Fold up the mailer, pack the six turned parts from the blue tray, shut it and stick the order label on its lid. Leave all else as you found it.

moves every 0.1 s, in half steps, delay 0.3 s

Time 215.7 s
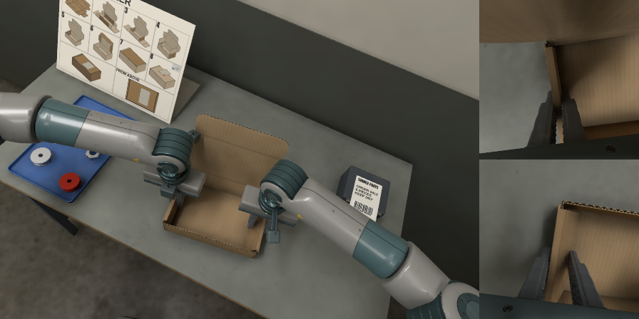C560 R542693307500600500403500526028e603621249 L488694321499600501596501473009e404616323

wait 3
R500498500500500500495
R502496500502500500490
R504496499
R504498499500500498490
R504498499
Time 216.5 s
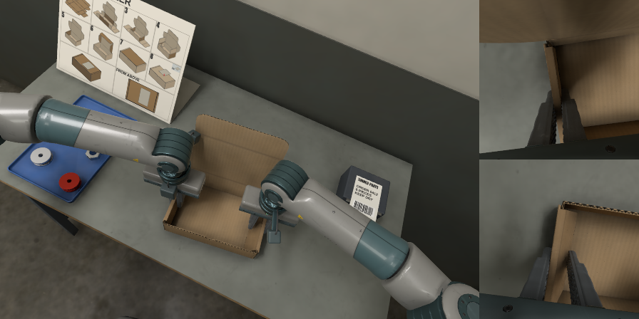C560 R542693307499600500403499526024e604621248 L488694321499600501596501473009e404616323

hold
R502500499
R502500499499500496490
hold
R502500499
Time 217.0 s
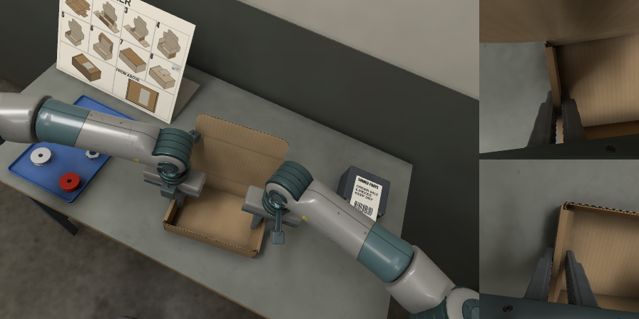C560 R542692307498600500404498526019e604621247 L488694321499600501596501473009e404616323

R502500499499500496492
hold
hold
hold
hold
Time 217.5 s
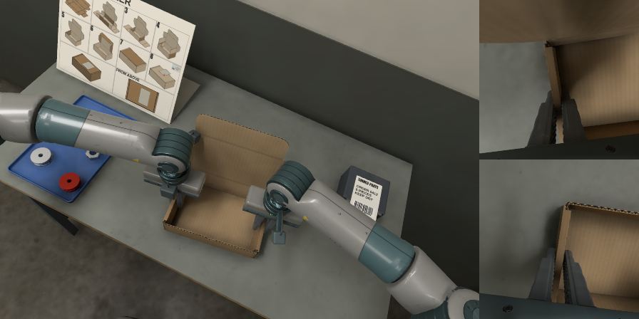C560 R543692306498600500404498527013e605620247 L488694321499600501596501473009e404616323

R498502500501500496490
hold
R496502501502500500497
hold
hold
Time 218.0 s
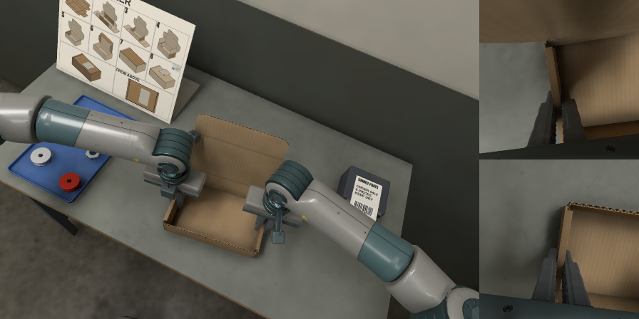C560 R544692306500600500404500527008e604620248 L488694321499600501596501473009e404616323

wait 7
R496504501
R496508499
R496510499
R496514499
R496518499
R496520499
R496522499
R496526499500500500507
hold
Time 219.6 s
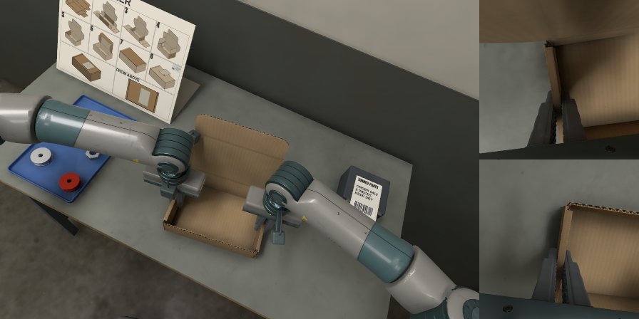C560 R544692306500600500404500527009e604620247 L488694321499600501596501473009e404616323

R496526501
hold
hold
hold
hold
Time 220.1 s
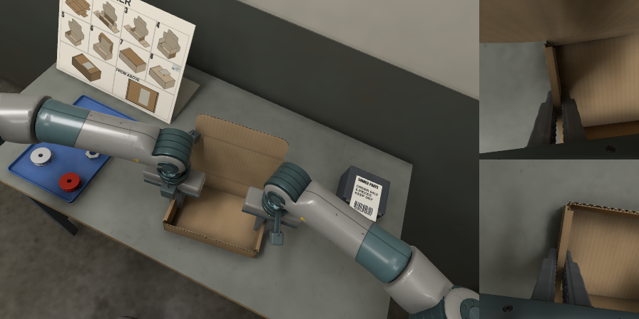C560 R544694307500600501404500527009e604621248 L488694321499600501596501473009e404616323

R497508497 L499506498496500501500
R497502497500498500500 L498500500494500500500
R497500503 L497500503
R497500512 L497500512
R496500526 L496502524
R496500540 L495502538
R494500556 L493502558
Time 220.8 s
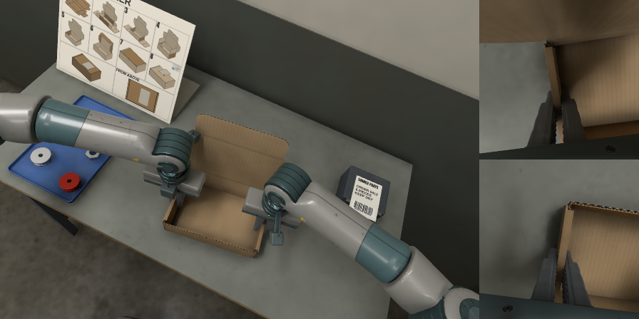C560 R544694307500600500404500527009e604621248 L488694322500600500596500473009e404616323

R492502572 L495504575
R493502583 L497504586
R493502585 L496504588
R492502579 L496506580
R491500566 L497508567
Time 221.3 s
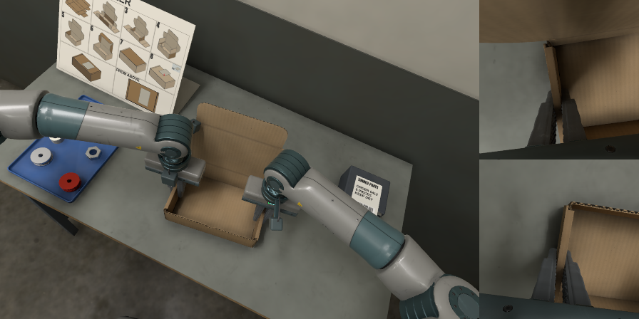C560 R543694316500600500404500527009e599622255 L488694332500600499596500473009e404616323

R492500548 L496508548
R492498533 L498508532
R493498521 L498508518
R493498511
hold
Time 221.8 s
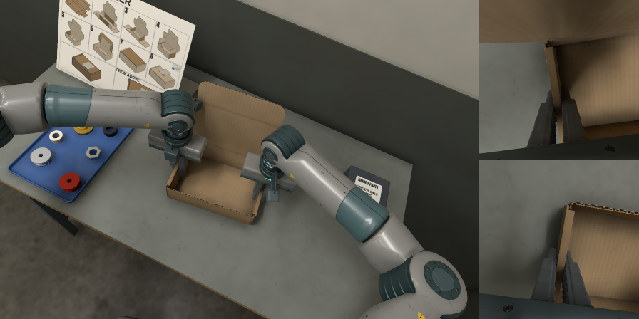C560 R543694330500600500404500527009e593622262 L487694345500600500596500472009e406616323

hold
hold
R494498499500500500517 L496502499498498501517
L494498499500500500500
R496498499
R498494500500500500504 L495490497500500500504
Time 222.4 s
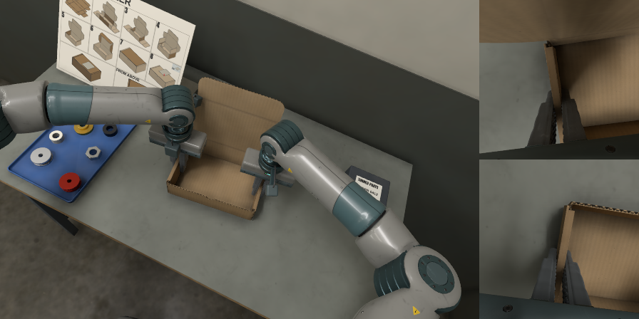C560 R543694332501600500404501527009e593622263 L487694347500600500596500472009e406616323

R499476496 L497474495
R501454496500500500504 L498452493500498498507
R503420497500504500500 L498420493502494499500
R502394499500510500500 L494396490507488498504
R507388496500520500500 L491398485507482498500
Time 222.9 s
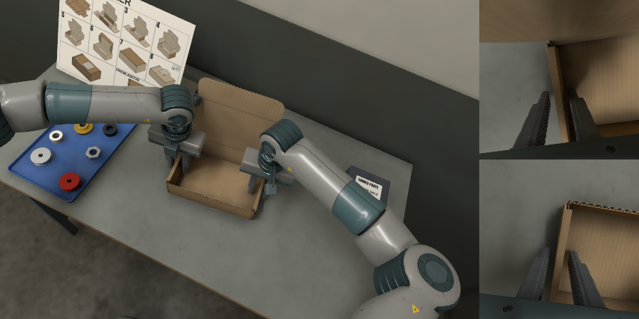C560 R543693332501600500404500527034e593620263 L487692347499600500596501473037e406614323

R516400494500528500503e507448498 L486412484507476498500
R522420493498538500500 L473438483502468499500
R530434495498544500500 L461458484500462498505
R536446495498548500500 L443472488498458500500
R543452492500548500500 L430478492496456499500
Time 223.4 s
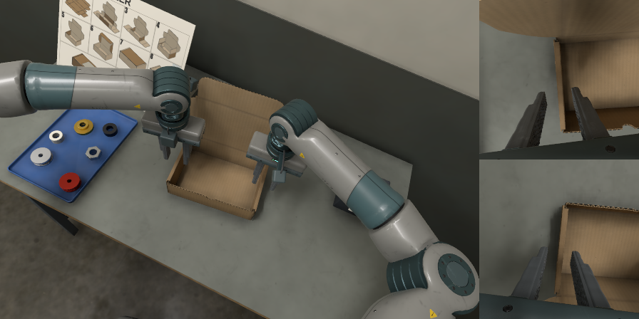C560 R545674331500600500407500537037e595611262 L486675345501600504599500483041e401604324

R548456490500548500500 L420482492496456501500
R554460489500548500505 L416486491496456501504
R558464490500550500500 L409492491496456501500
R556468491500550500497 L405496492496454499500
R551468494500550500500 L405498492496454499500
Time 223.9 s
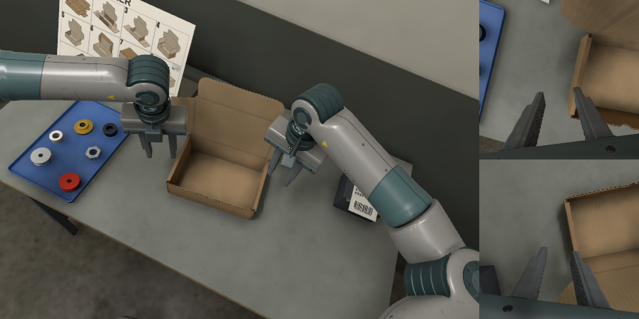C560 R553664330500600500424500565037e598606258 L474670343500600503599499511050e389601324

R544468497500548500500 L409498491496456501503
R541468500500548500500 L412500488500456502500
R539466502500548500500 L415502487501456504500
R538464505500548502500 L415504487505456505500e437490482
R537460507500550502500e500482500 L417504487504456507500
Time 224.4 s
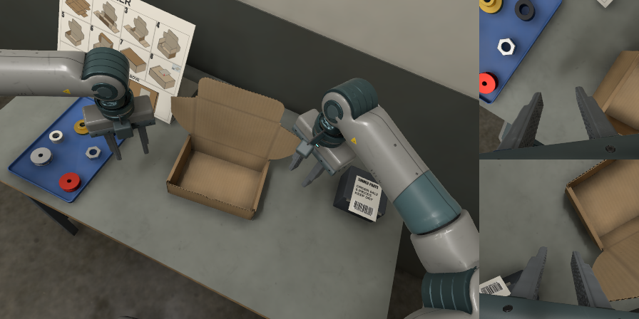C560 R563658329500600500450500586039e601604254 L456669342500600501591500541053e372602321

R536462511500550502500 L418506483506456508500e441494481
R534462513501548502500 L419508479506456508504
R533466515501548502500 L418514475506456508500
R532462519501548502500 L418514475506456508500
R531462522500548502500 L418516473506456508500
